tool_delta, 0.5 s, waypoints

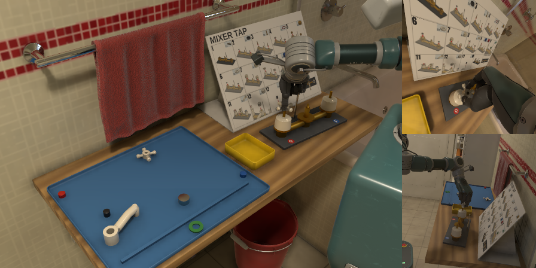R 246 579 985, 0 100 0, 21 0 98, 9, tips 15 29 124, 15 61 126, 7 44 68, -10 41 60, -22 40 54. Base. Camera 698, 0 57 82, 100 -1 0

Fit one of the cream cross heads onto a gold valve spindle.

R498499501493503494491t500504499i500495499m500500500r500500499l501501500 B500500500
